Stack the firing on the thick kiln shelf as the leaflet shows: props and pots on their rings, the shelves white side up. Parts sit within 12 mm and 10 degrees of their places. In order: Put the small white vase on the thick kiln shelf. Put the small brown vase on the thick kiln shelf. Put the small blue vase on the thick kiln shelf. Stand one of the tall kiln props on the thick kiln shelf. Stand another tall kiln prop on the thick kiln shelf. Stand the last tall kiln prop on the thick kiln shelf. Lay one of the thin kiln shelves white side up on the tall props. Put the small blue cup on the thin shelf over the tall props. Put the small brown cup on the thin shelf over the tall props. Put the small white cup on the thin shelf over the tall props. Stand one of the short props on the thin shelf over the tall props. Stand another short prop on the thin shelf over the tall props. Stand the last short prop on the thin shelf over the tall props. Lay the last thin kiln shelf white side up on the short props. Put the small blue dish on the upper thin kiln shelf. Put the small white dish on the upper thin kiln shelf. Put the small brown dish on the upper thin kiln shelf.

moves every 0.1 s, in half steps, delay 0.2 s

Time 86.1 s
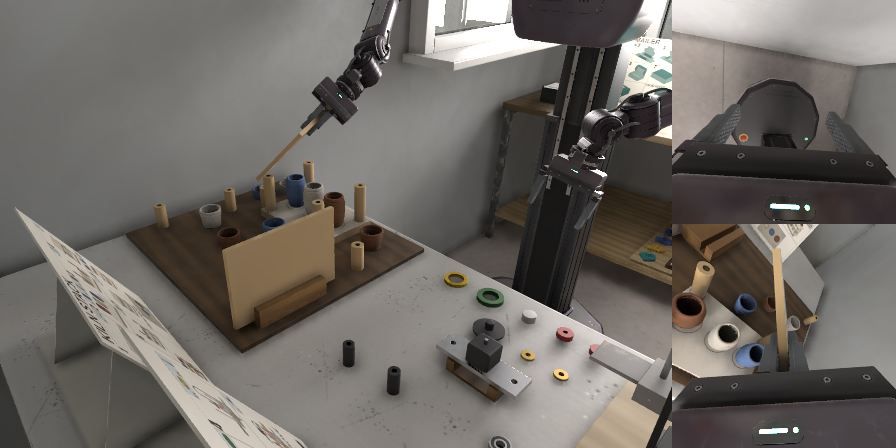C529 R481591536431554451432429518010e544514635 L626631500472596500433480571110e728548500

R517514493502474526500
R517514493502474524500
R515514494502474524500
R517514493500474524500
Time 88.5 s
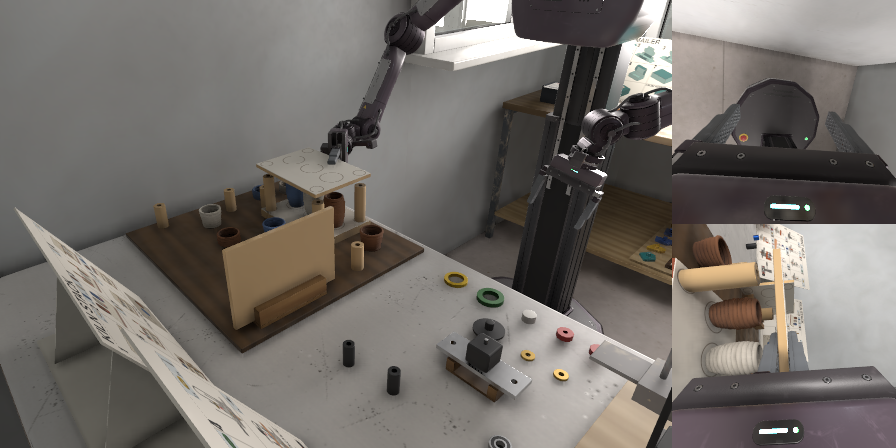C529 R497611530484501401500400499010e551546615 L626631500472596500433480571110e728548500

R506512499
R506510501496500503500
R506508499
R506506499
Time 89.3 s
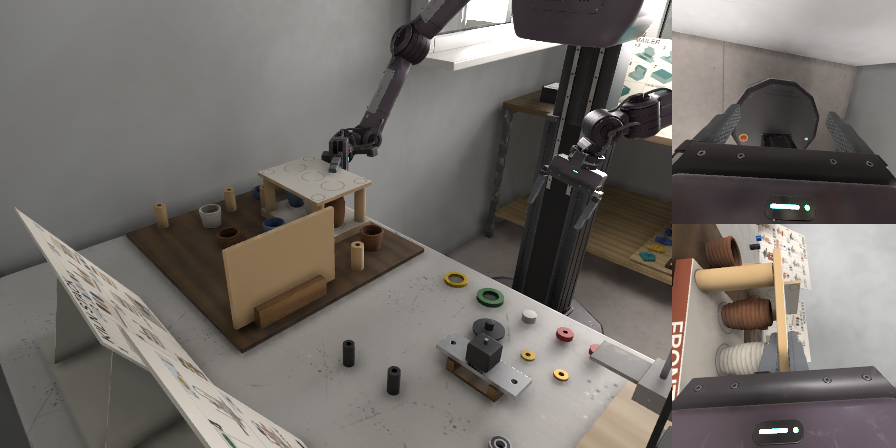C529 R497617529484500401500400500010e555552610 L626631500472596500433480571110e728548500

hold
hold
hold
hold
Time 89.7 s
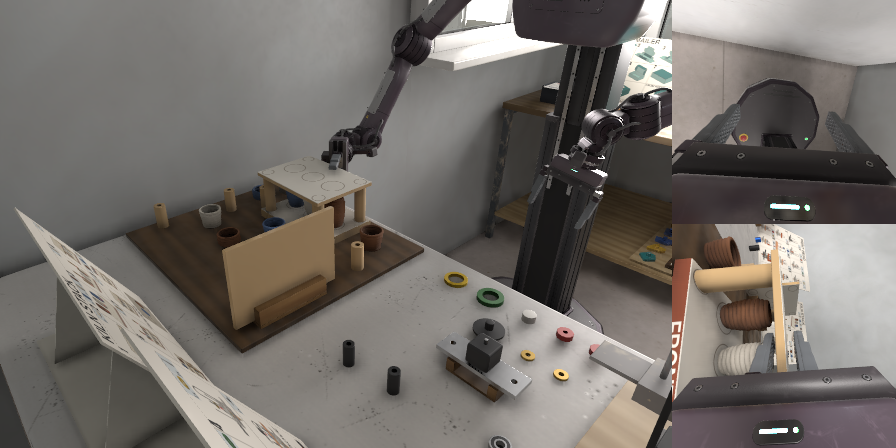C529 R498616529485499401501400501024e555553609 L627631500471596500433480571110e728548500

R502498500
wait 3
R505498521
R509498545500500500540
R513496571500500500540
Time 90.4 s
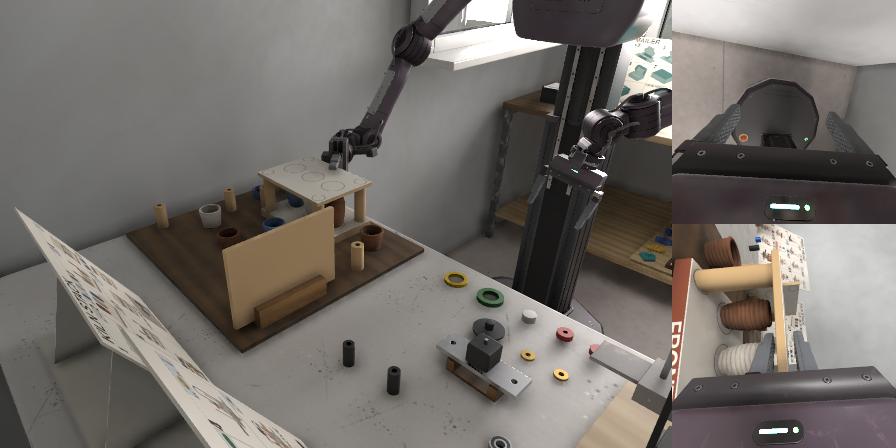C529 R498616530485499401501400501024e555553609 L627631500471596500433480571110e728548500

R516496587500500500540
R513498581502504500540
R508498562504510497540
R496494539507522491526
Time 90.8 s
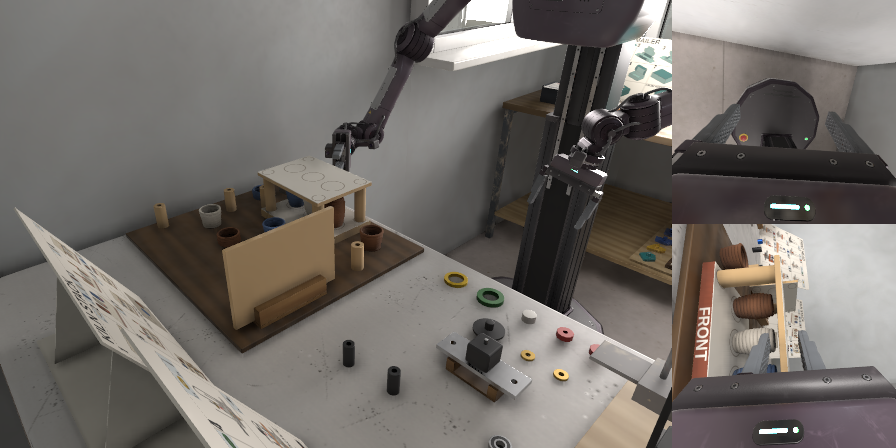C529 R500616546484500401500400500043e558552616 L627631500471596500433480571110e728548500

R488494526511536482500
R486494526515546477500
R487494530518550473500
R487494530518552471500
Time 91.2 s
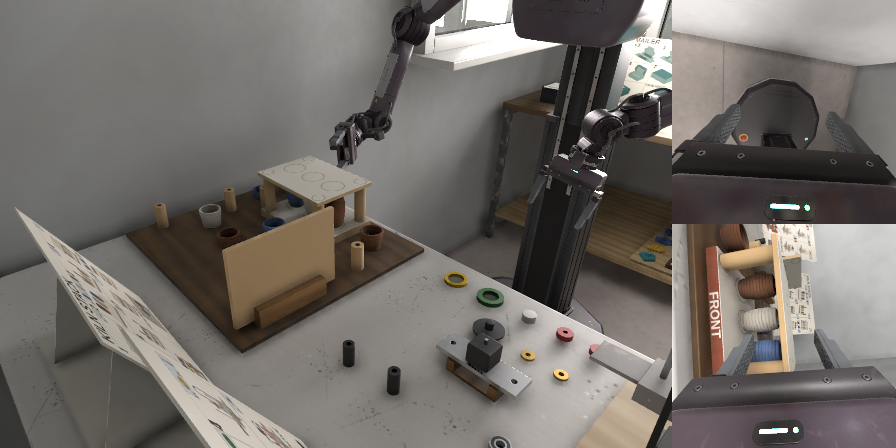C529 R498616555464509407490401494076e557543628 L627632500472596500433480571110e728548500

R486494528516554471500
R486494528516552471500
R489492530513552470500
R491494534511554468500
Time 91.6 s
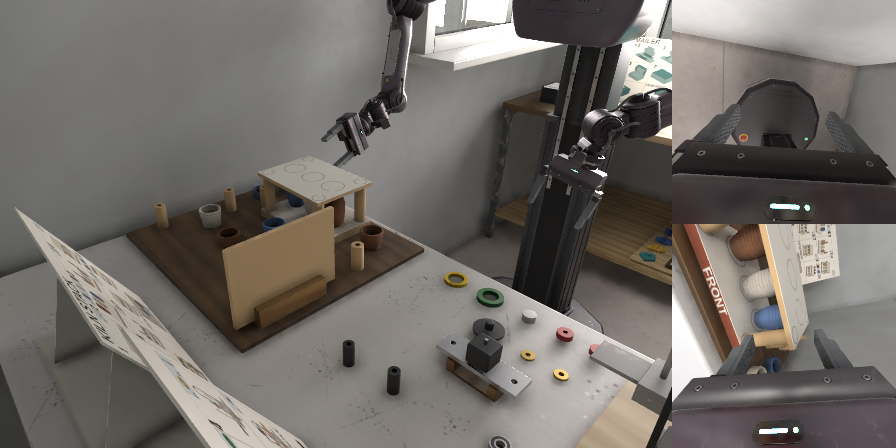C529 R495615562435531430465407491076e554528638 L627631500471596500433480571110e728548500

R493494535509552468500
R491494534509552466500
R491494532507552467500
R495494531505548467500
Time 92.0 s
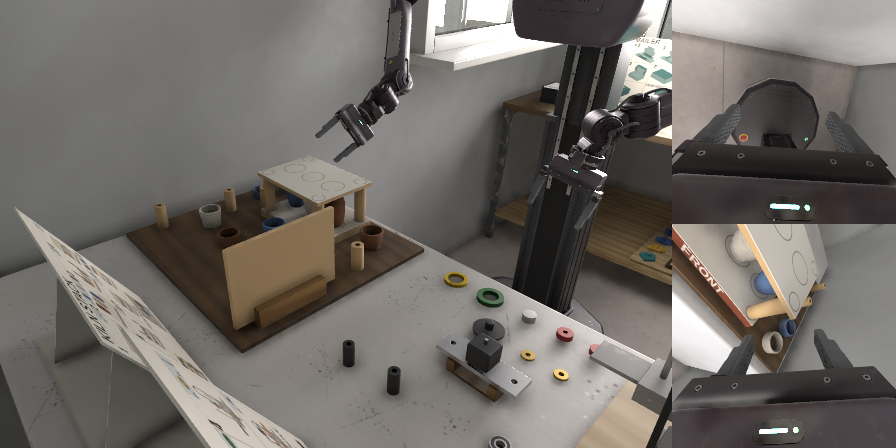C529 R493614569425554463441419503076e551518641 L627631500471596500433480571110e728548500

R499494531503544467500
R500492528501544469500
R500492526499544470500
R500494526497544468500
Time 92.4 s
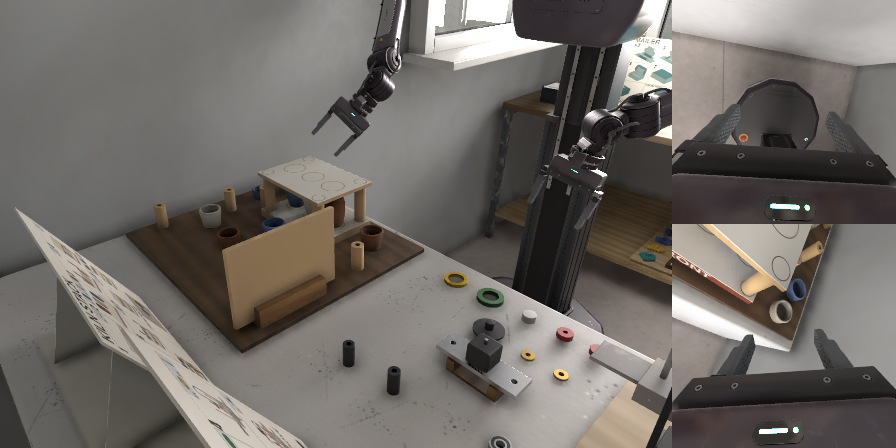C529 R491613576432573491428436526076e549510642 L626631500471596500433480571110e728548500

R500494528496546464500
R502492528492548461500e487522480
R504490528490550461500e485518480
R506490527488550461500
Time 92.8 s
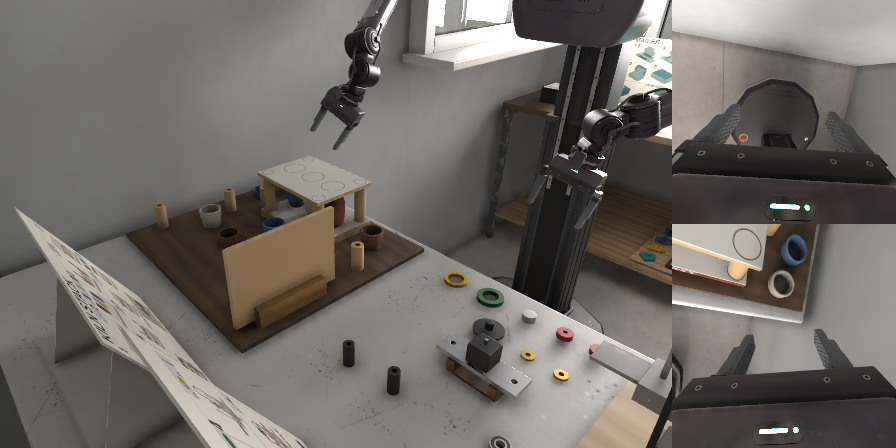C529 R491612582452587508428455553076e547511640 L627631500471596500433480571110e728548500

R508490523484548462500
R507490519480546465500
R506490515481540469500
R504490512484532476500
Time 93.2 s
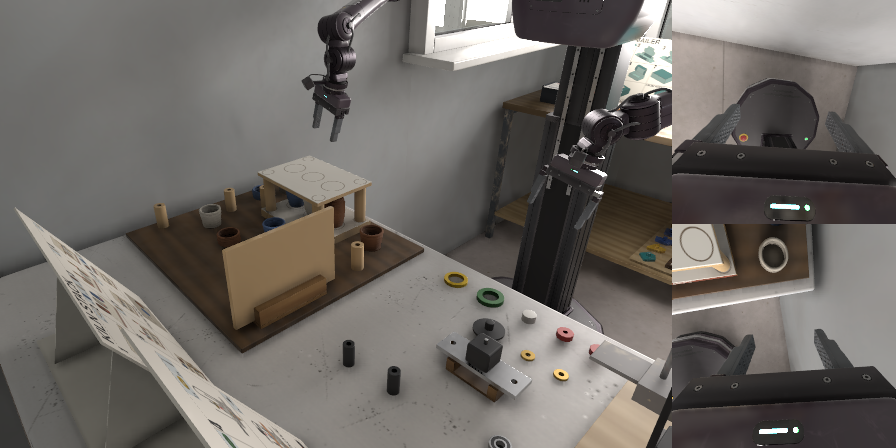C529 R492610588482598510444482581076e545513636 L627631500471596500433480571110e728548500

R503492508488522486500
R505496503493512491500
R502496502
hold
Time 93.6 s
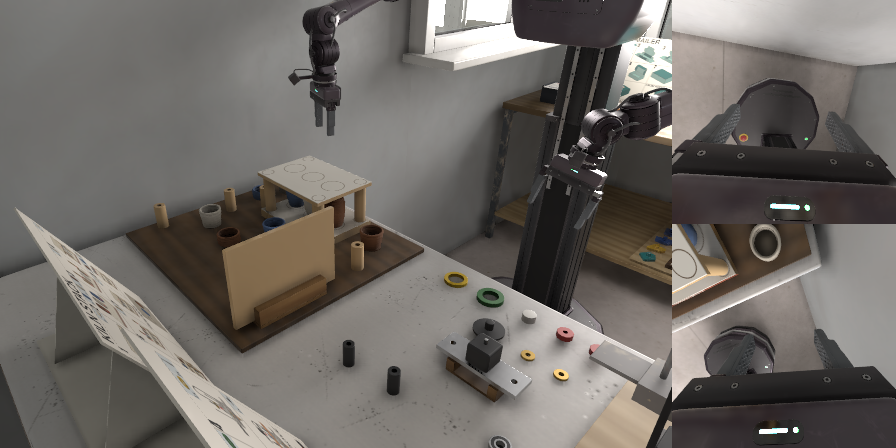C529 R492608591499600501461499592076e544514636 L626631500471596500433480571110e728548500

hold
hold
B505499507
B514498520
B525496536
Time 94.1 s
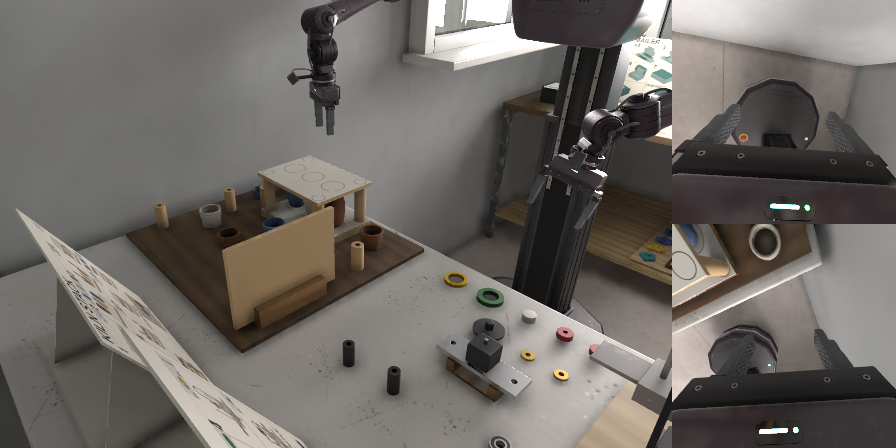C529 R492608591500600500462500593076e544514635 L627631500471596500433480571110e728548500

R497502494 B535495550
B542495560
B546495565
B546494566
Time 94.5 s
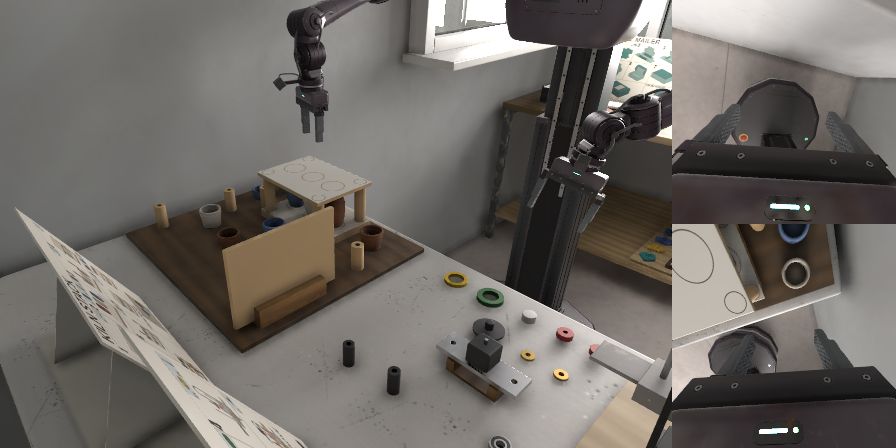C529 R482608569500600499453500588076e528514618 L624631493471596497426480564110e725548503

B542495561
B536496553
B528496541
B517497525
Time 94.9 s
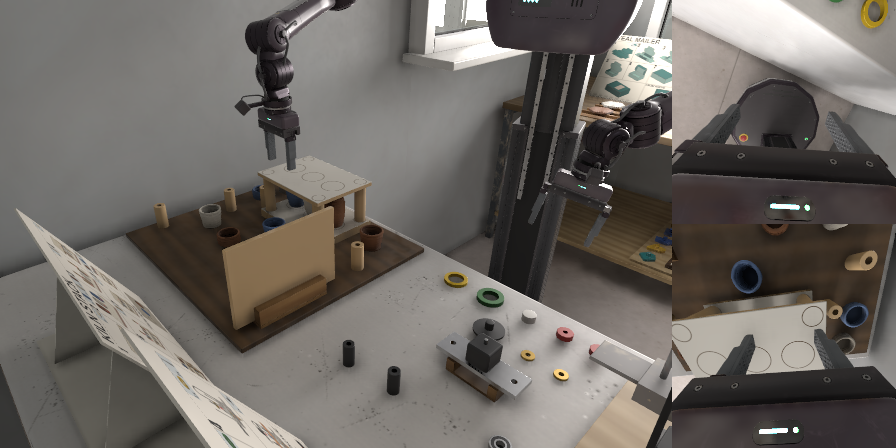C529 R465609523500600500436500577076e502514581 L620632476473596492414480548110e717548507

B506499509
hold
hold
hold
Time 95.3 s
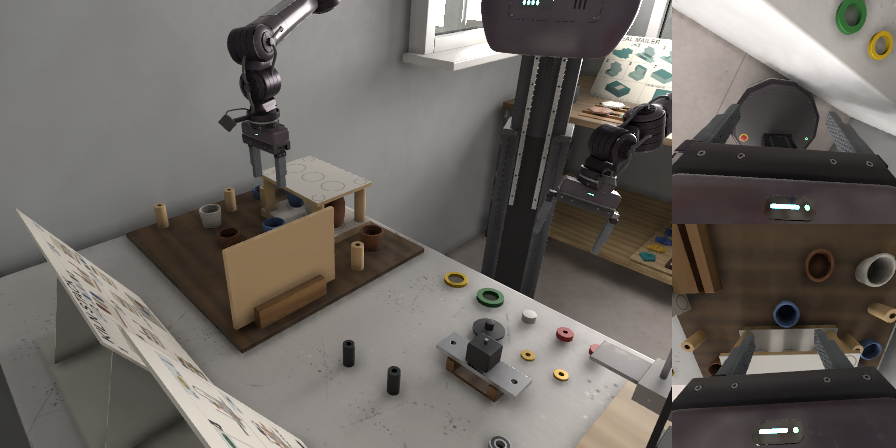C529 R462608502500600500430500571076e493513564 L620632469474596489411480540110e715548508

hold
hold
hold
hold
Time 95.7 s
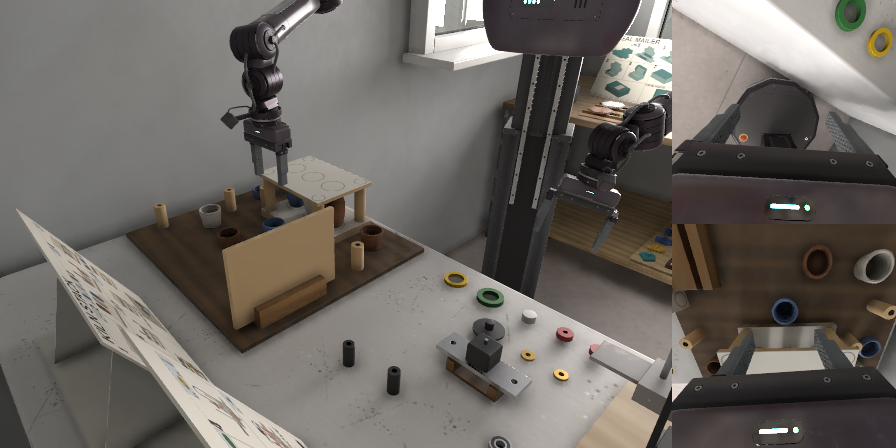C529 R462608504500600500430500571076e493514565 L621631470473596489411480540110e714548508

hold
hold
R502518502
R500540502
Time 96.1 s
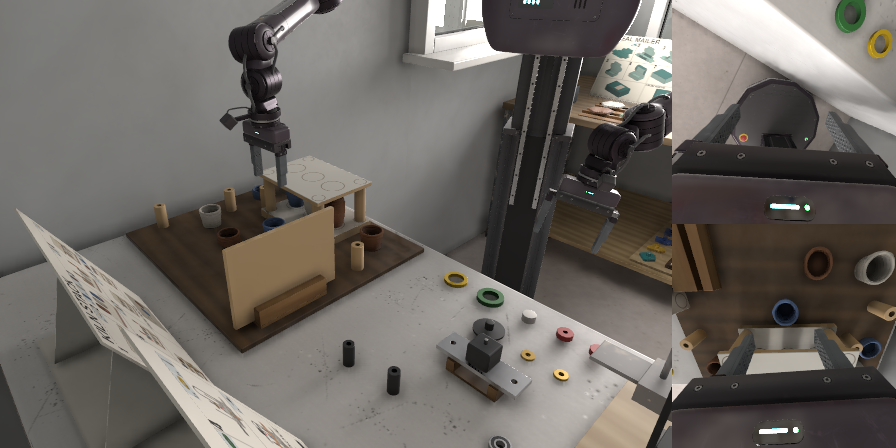C529 R462608504500600500430500571076e493514565 L621631470474596489411480540110e714548508

R501564504
R501582504
R501588504
R503586504
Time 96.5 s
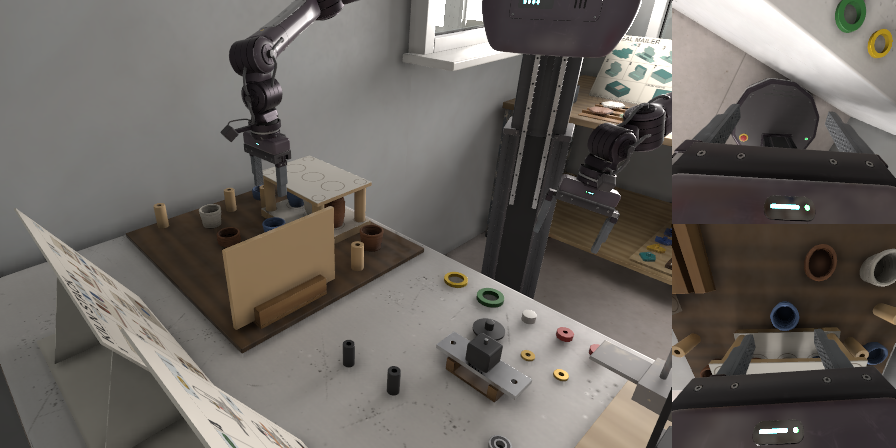C529 R462617504500600500430500571076e494518563 L621631470474596489411480540110e714548508

R505574503
R504560501
R502540502
R502522502
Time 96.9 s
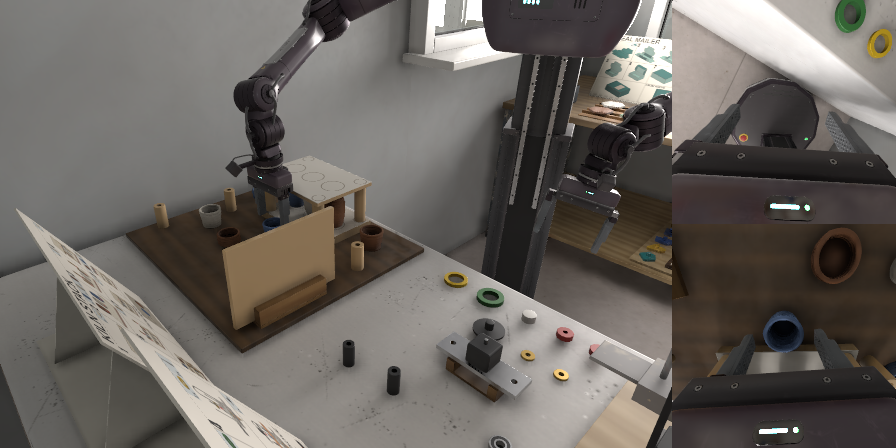C529 R462636505501600500430500571076e497529557 L621631470474596489411480540110e714548508

R502508502
hold
hold
R502498500500500500470
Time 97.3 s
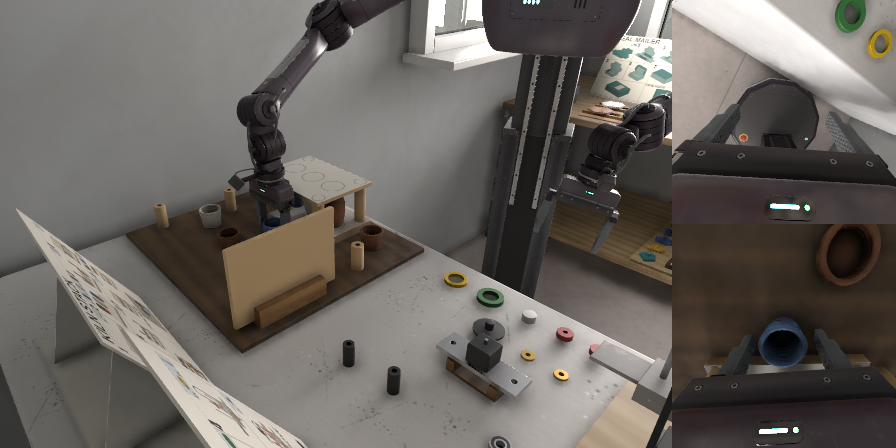C529 R462643505500600500430500571076e498533555 L621631470474596489411480540110e714548508

hold
hold
hold
hold
hold
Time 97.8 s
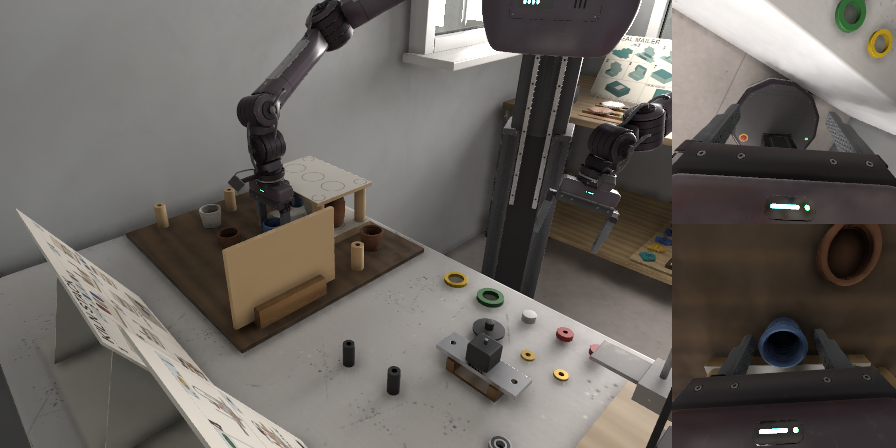C529 R462643505500600500430500571070e498533555 L621631470474596489411480540110e714548508

R502494502
R502482502
R502468500
R502448500500500502490
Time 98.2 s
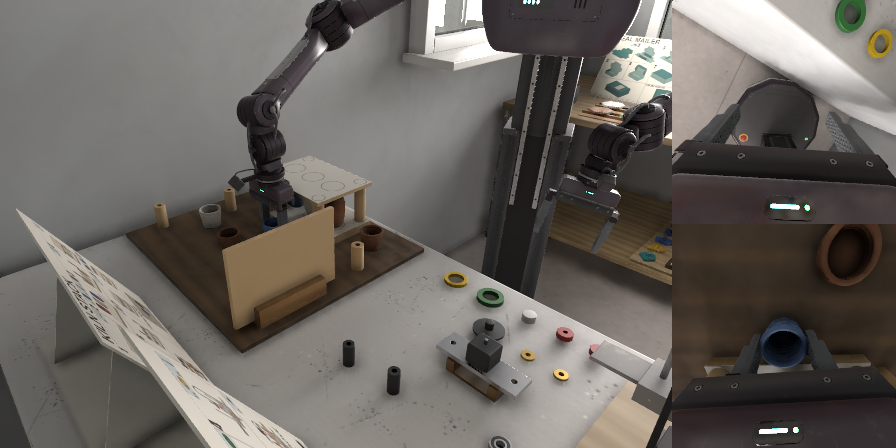C529 R462643505500600500430500571054e498533555 L621631470474596489411480540110e714548508

R504430499
R504414501
R502408502
R502414502
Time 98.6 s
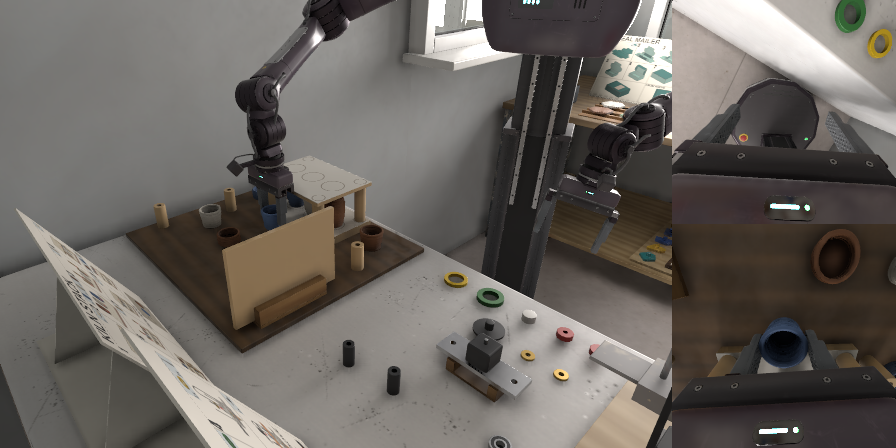C529 R462632504499600500430499571054e496527559 L621631470474596489411480540110e714548508

R500426500
R500444500
R502464502
R504482501
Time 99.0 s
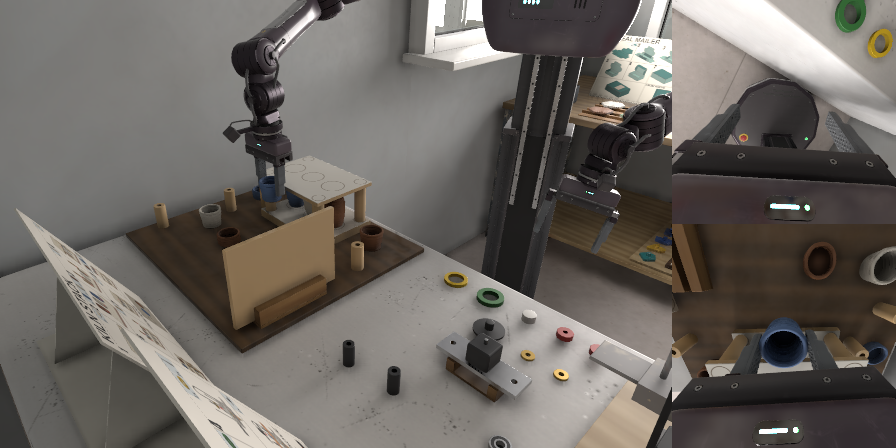C529 R462614504499600500430499571053e494516564 L621631470474596489411480540110e714548508

hold
hold
R517486503500496500500
R538474508498492500500
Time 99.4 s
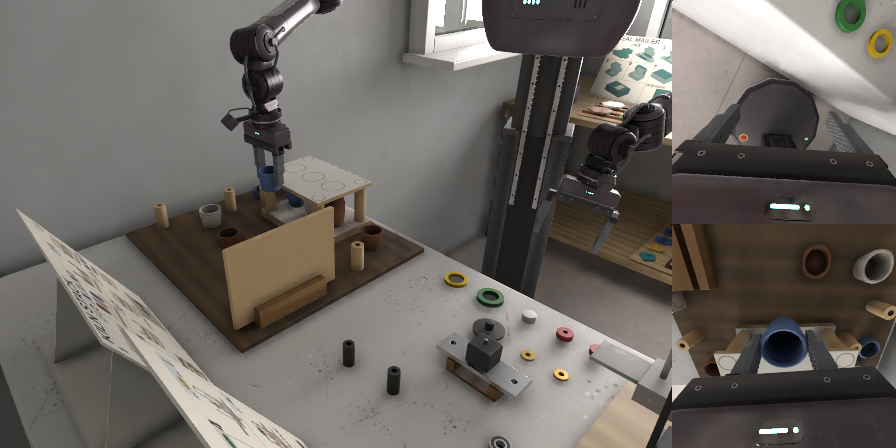C529 R462609505499600500430499571053e493514565 L621631470474596489411480540110e714548508

R567468516498484500500
R590470520500478500500
R603476522500476500500
R603484522500476498500
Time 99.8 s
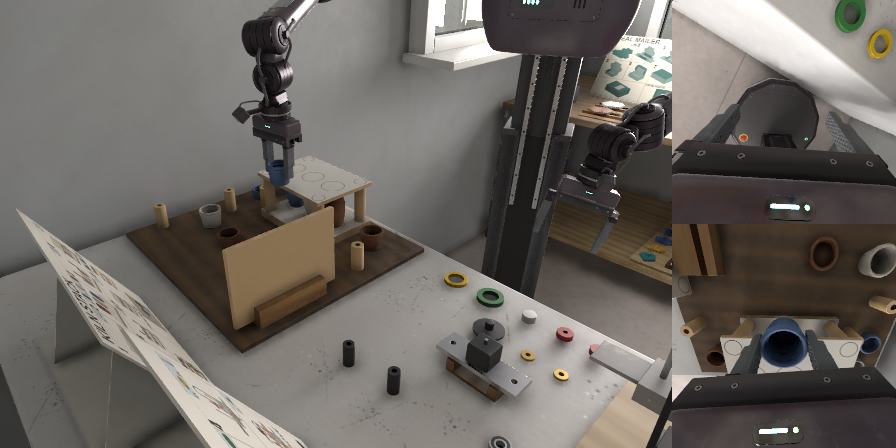C529 R470605506499600499425500566053e494506569 L621631470474596489411480540110e714548508

R588498521502478498500
R569512515500482498500
R546530511500488498500
R525540506500494500500
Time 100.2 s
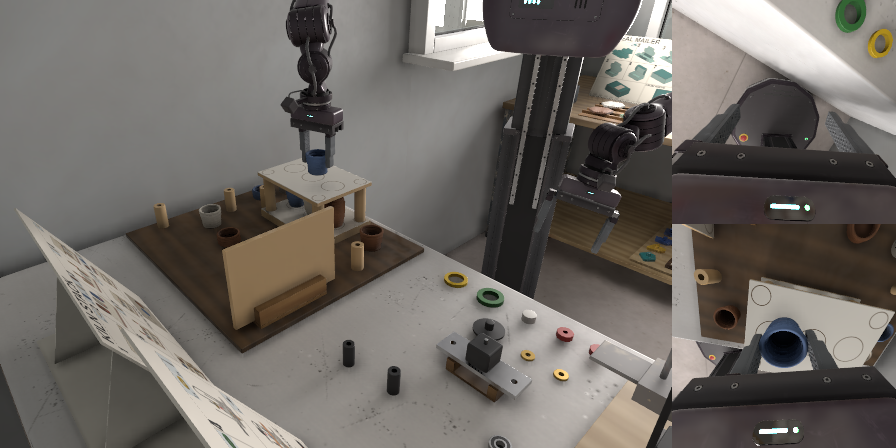C529 R491602510499600500414500552053e494493573 L621631470474596489411480540110e714548508

R511534504
R502520502
R500508500
R502502500500500500514
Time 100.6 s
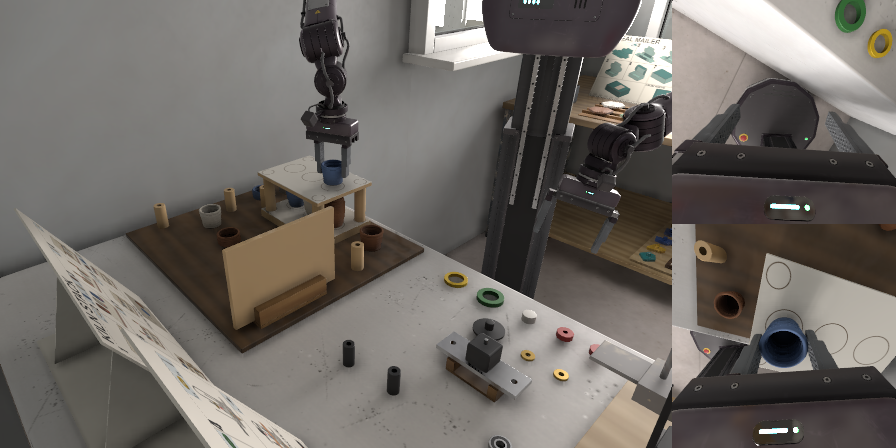C529 R498609512500600500412500547053e494497572 L621631470474596489411480540110e714548508

R502500502500500500511
R502498500
hold
hold
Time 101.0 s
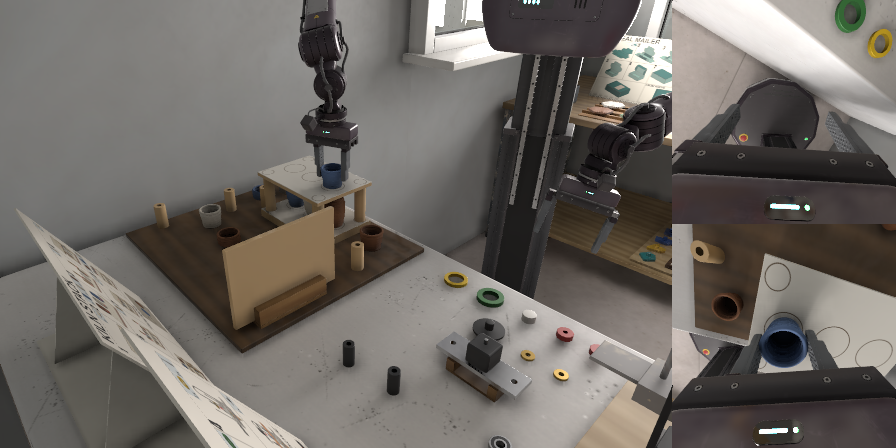C529 R497611512500600500412500547059e494499572 L621631470474596489411480540110e714548508

hold
hold
hold
R502480502
R504460501500500500512
